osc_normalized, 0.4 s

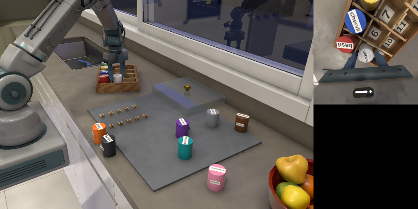R 549 292 69, 0 0 -100, 99 16 0, 55. Base. Camera 12 -847 563, 49 74 -46, 83 -56 0

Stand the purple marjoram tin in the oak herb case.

[-0.006, -0.302, 0.262, 0.068, 0.011, -0.177, -0.05, 0.000, 0.000, 0.000]
